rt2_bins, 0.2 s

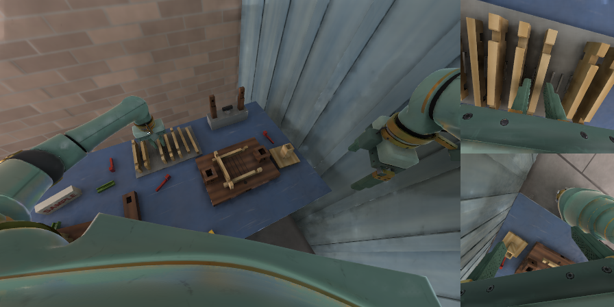R 363 -279 262, 0 0 -100, -98 17 0, 110. L 474 401 53, 0 0 -100, -57 82 0, 23. Base. Camera 118 12 614, 54 9 -84, 17 -99 0

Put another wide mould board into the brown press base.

0 128 128 128 128 128 128 0 128 128 120 128 128 128 201 128 128 128
